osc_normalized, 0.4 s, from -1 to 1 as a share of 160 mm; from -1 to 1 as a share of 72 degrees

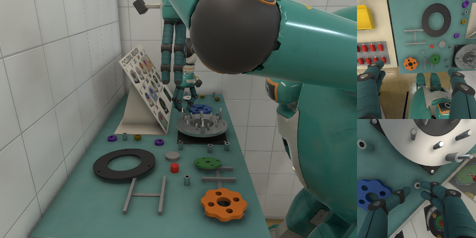R 449 -311 49, 5 5 -100, 66 75 7, 19, tips 0 -21 144, 12 16 146, -12 16 146. L 407 166 322, 0 0 -100, 0 -100 0, 126, tips 0 75 145, 12 -74 147, -12 -74 147. Base. Camera 325 733 452, 13 -91 -39, -99 -14 0

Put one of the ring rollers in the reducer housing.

[0.001, -0.001, -0.005, 0.000, 0.000, 0.000, 0.64, 0.000, -0.039, 0.022, 0.000, 0.048, 0.014, 0.000, 0.048, 0.014, 0.000, 0.000, 0.000, 0.000, 0.000, 0.000, -1.00, 0.000, 0.000, 0.000, 0.000, 0.000, 0.000, 0.000, 0.000, 0.000, 0.000, 0.000, 0.000]
